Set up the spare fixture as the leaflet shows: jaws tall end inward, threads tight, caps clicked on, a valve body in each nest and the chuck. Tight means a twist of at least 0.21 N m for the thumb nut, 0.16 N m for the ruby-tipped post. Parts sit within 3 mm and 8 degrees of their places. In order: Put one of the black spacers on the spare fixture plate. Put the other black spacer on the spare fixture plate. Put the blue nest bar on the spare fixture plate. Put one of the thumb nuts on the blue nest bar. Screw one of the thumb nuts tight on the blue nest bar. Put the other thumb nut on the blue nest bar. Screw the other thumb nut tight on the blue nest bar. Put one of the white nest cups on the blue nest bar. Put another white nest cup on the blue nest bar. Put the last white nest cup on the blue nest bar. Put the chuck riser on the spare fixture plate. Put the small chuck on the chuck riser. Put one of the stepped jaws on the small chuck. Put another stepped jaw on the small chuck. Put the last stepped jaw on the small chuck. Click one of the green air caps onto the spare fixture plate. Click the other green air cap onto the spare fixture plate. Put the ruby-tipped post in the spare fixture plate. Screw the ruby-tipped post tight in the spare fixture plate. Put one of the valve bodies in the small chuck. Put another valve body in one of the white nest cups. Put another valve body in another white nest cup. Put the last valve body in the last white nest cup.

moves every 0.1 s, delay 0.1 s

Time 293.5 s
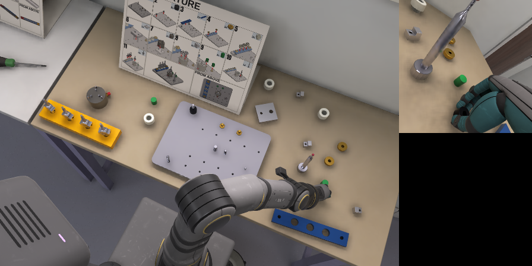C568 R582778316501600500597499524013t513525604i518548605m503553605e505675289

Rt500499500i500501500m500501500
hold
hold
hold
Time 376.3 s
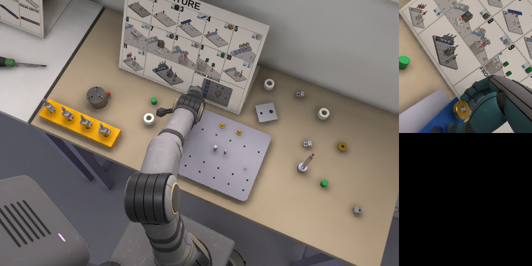C568 R498767381501600498515502599040t512513604i518566606m503566605e483675292

R501496502501449502500
R500498502501444502500
R500499502501441502500
R501499501500440502500e514519536
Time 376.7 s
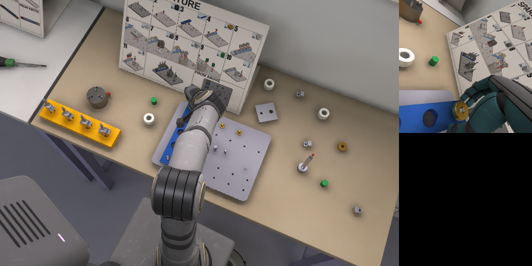C568 R498766382502600499461502592040t512513604i518566606m503566605e494676295

R501499500500439502500
R501500500499439502500
R501501500499439501500
R501501500499441501500
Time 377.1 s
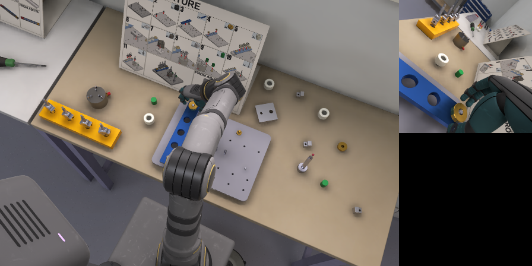C568 R498765382501600500412501547040t512513604i518566606m503566605e498682307

R501500499499450501500
R501500499499462501500
R501500499500477500500
R501500499500488500500
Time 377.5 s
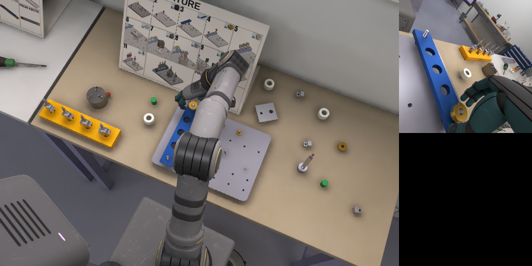C568 R498766382500600500401500490040t512513604i518566606m503566605e502692318

hold
hold
hold
Rt500502500i500498500m500498500
Rt500506500i500494500m500495500
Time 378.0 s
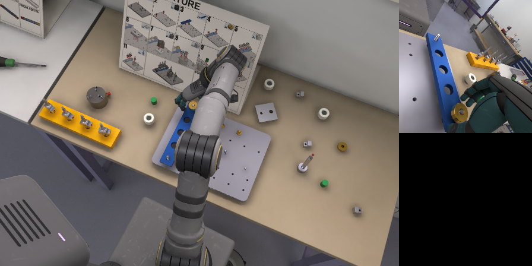C568 R498766382500600500402500479040t512513604i518566606m503566605e502694319

Rm500495500
Ri500494500m500495500
Rt500504500i500494500m500495500
Ri500494500m500495500
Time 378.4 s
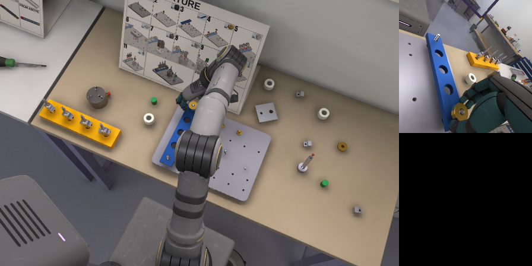C568 R498766382500600500402500479028t512518604i518559606m503560605e502694319

Rt500503500i500494500m500495500
Rt500504500i500499499m500495499
Rt500499500m500494500
R501500500500506500500t501503500i499494499m500499500
R501500500500514500500t501510498i499489498m501497499
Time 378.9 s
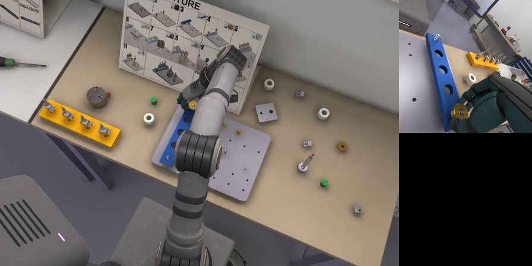C568 R498766382500600500402500479023t512520605i518557605m503555606e502694319

R501500500500528500500t501515496i499487497m501496498
R501500500500540500500t502517495i499487496m501495497e493477477
R502500500500550500500t503518495i499486496
R502500500500554500500i499486495m500494497
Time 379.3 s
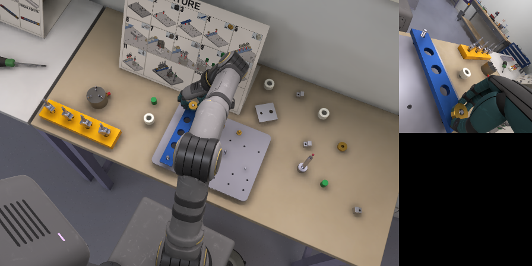C568 R498766382500600500400500503020t512521604i518555606m504554605e501689315

R502500500500555500500t503518495m500494498
R502500500501556500500
R502500500501556500500
R502499499500556500500
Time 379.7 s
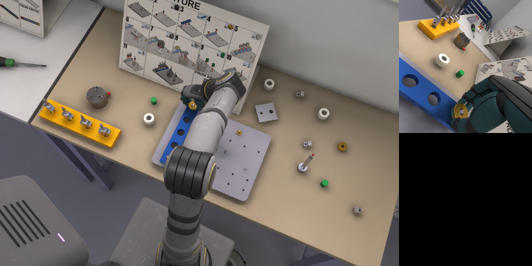C568 R498766382500600499420501560020t512521604i517555606m504554605e498681305

R502500499500556500500
R502500499500555500500
R501500499500552500500
R501500499500547500500
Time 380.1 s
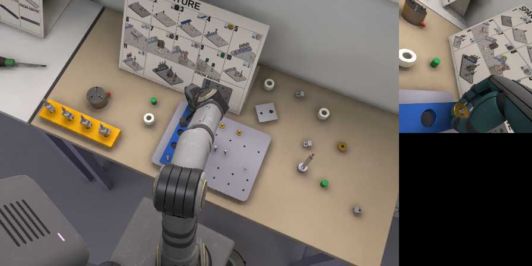C568 R498766382500600499471501596020t512522604i517556606m504554605e493676295

R500501499500544500500
R500501499500545499500
R501501499500547499500
R501499499500551498500
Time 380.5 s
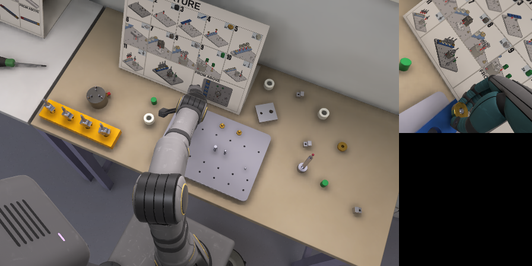C568 R498766382498600499523501597020t513523604i517556606m504554605e483675292

R501499499500554498500e423538508
R500498500500555498500
R500499500500556498500
R500499500500556498500
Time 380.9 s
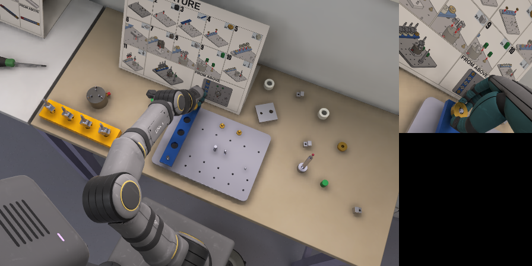C568 R498766382498600500577501563020t513522604i517556606m504554605e455689296

R501500500500556499500
R501500500500556499500
R501500500500556500500
R501500500499555500500
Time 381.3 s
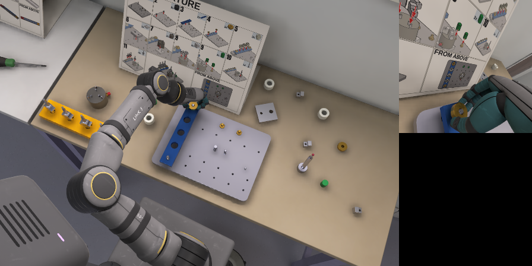C568 R498766382499600500599500513020t513522604i517555606m504554605e448701303

R501499500499555500500
R501499500499555500500
R501499500500555500500
R501500499500547500500
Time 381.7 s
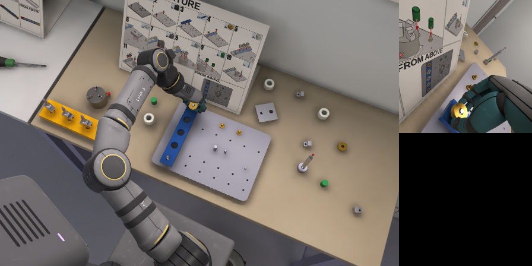C568 R498766382500600500588500453020t512522604i517555606m504554605e453711316

R501500499500536501500
R501500500500521501500
R501499500500510501500
hold
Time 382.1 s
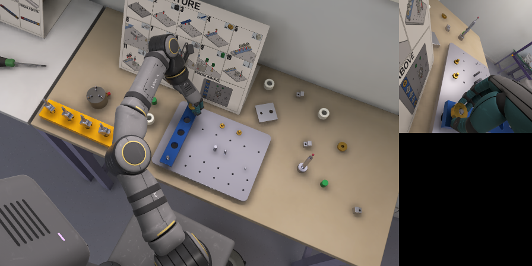C568 R498766382500600500557500418020t512522604i517555606m504554605e463716326

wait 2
Rt501510498i500492498m500497499
Rt500501500i500499500m500499500
Rt500499500i500501500m500501500
Rt500499500i500502500m500502500
Rt500498500i500502500m500502500
Rt500498500i500502500m500503500
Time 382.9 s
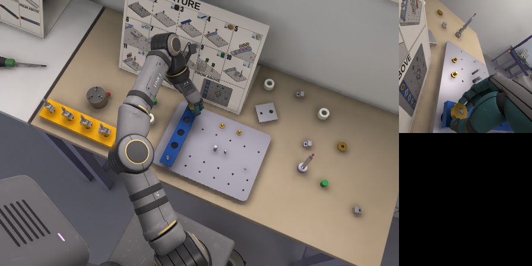C568 R498766382500600500556500417025t512519605i518558606m503556606e463716326

Rt501493500i500507500m500508500
Ri500508500m500509500
hold
hold
hold
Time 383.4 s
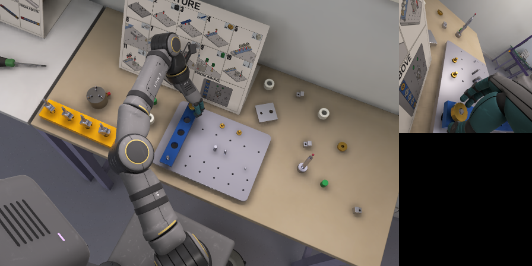C568 R498766382500600500556500417039t512514605i518565606m503565606e463716326

Ri500500499
R501500500500497500500
R501500500500490500500
R501500500500478500500e481496487
R501499499500463500500
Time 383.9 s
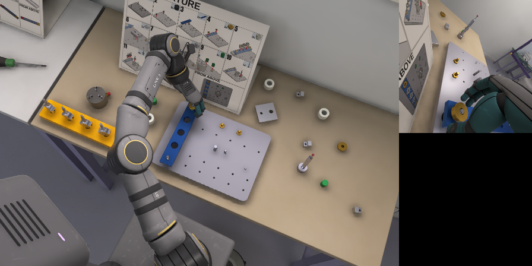C568 R498766382500600500561500421040t512513605i518566605m503566606e463716325

R500499499500451500500
R500499499500443500500
R501499499500440500500
R501499499500439499500e479467454
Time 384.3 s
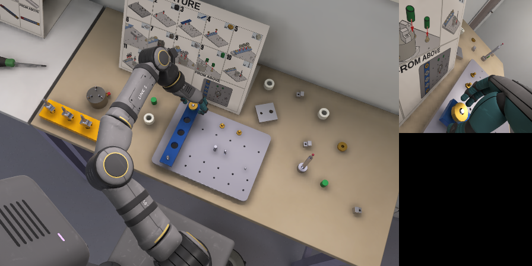C568 R498766382499600500592501462040t513513605i518566605m503566606e453711316

R501499499500439499500
R500500499500439499500
R500500499500439500500
R500500499500440500500
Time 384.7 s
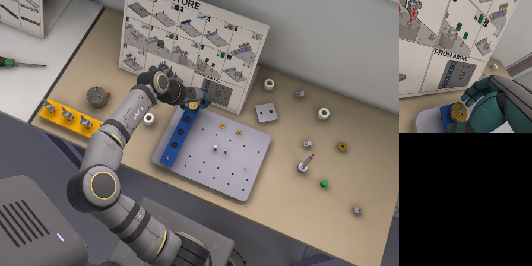C568 R498766382499600500596501529040t513513605i518566605m503566606e449699302

R501500499501440500500
R501502500500440500500
R501501500501442501500
R500499501501447501500e577471492
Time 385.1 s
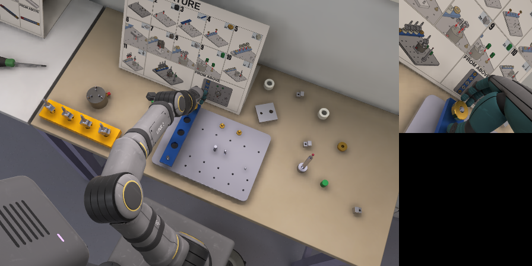C568 R498767382500600498557502582040t513513605i518566605m503566606e463683294

R501497500501453501500
R501496501502456500500
R502496500501456500500
R501496501501454501500e530501508
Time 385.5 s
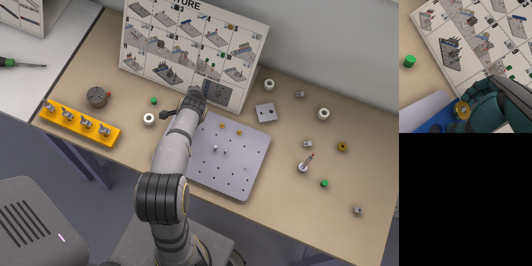C568 R498767382500600498506501600040t513513605i518566605m503566606e486675292

R501496502501450501500
R500498502501445502500
R500499502501441502500
R501499501500440502500
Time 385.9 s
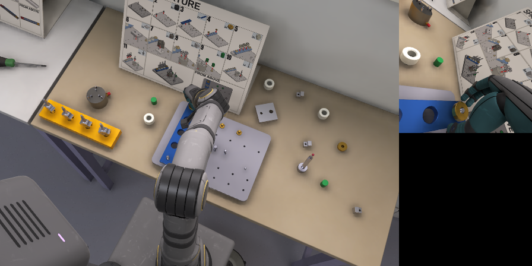C568 R498766382502600500445501583040t513513605i518566605m503566606e496677298

R501499501500439502500
R501499500499440502500
R501500500499440502500
R501501499499441501500e509533539
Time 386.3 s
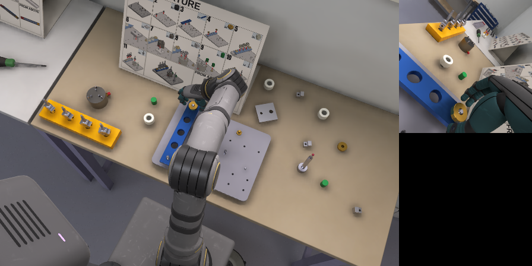C568 R498766382501600500407501538040t513513605i518566605m503566606e500683307

R502501499500450501500
R501500499500462500500
R501500500500478500500
hold
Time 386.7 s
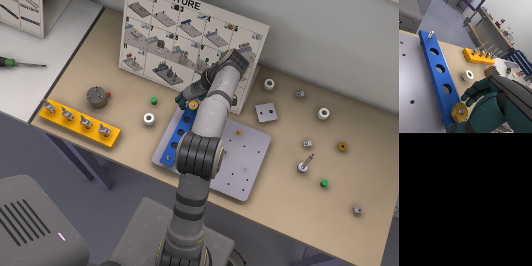C568 R498766382500600500402500482040t513513605i518566605m503566606e503693319

hold
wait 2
Rt500505500i500495501m500494500
hold
Rt500505500i500495500m500494500
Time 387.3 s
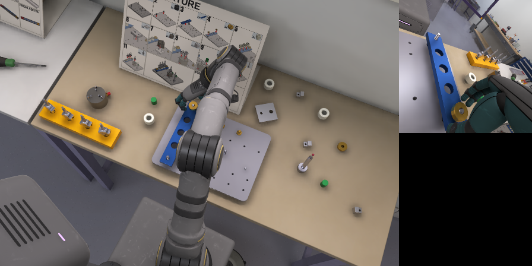C568 R498766382500600500402500479036t513515605i518564606m503563606e503694319

Rt500505500i500493500m500494500
Rt500504500i500493500m500494500
Rt500504500i500494500m500494500
Rt500505500i500498500m500494500
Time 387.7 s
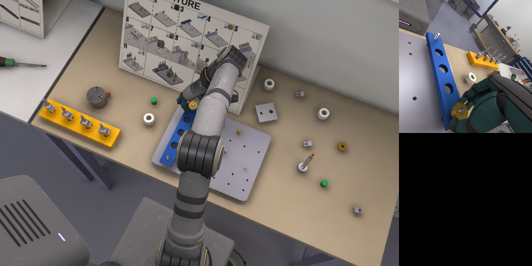C568 R498766382500600500402500479025t513520605i518558606m503557606e503694319

Rt500504499i500495499m500498499
Rt501511497i500490497m500496498
Rt501516495i499487496m500495497
R501499499500503500500i499488496
R501499499500510500500i499487497m501494498
R501499500500521500500t502515496i500487496
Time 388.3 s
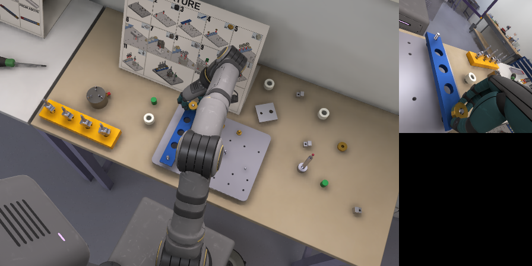C568 R498766382500600500402500481020t512522604i517555606m503554605e503694319

R501499500500535500500
R501500500500546500500t503517496m500493498
R501499499500552500500t503519494i499486495m500493497
R501499499500555500500t504521493i498485495m500492497
